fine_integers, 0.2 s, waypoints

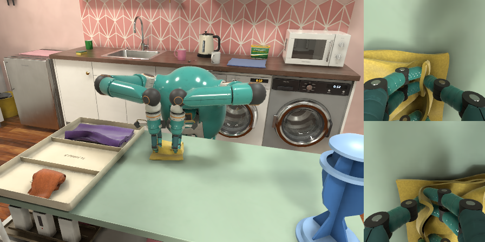R 520 -14 836, -3 4 -100, -97 -24 2, 0, tips 0 -5 142, 12 6 144, -12 8 145. L 501 65 837, -2 -5 -100, 97 23 -3, 0, tips 0 7 142, 12 -9 145, -12 -11 145. Base. Camera 1433 367 1408, -88 -26 -41, -29 96 1
52047,-1447,83559,-24640,19239,828,0,0,-498,14226,1152,634,14450,-1152,787,14491,50131,6475,83731,19296,24527,-796,25,0,731,14201,1151,-921,14484,-1152,-1086,14532,0,0,0

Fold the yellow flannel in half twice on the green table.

52871,-1408,82759,-24653,19275,915,0,0,1246,13219,1151,-739,13737,-1152,-881,13688,50897,6706,82931,19279,24527,-794,0,0,-1000,13247,1152,562,13773,-1152,501,13777,40,8,4
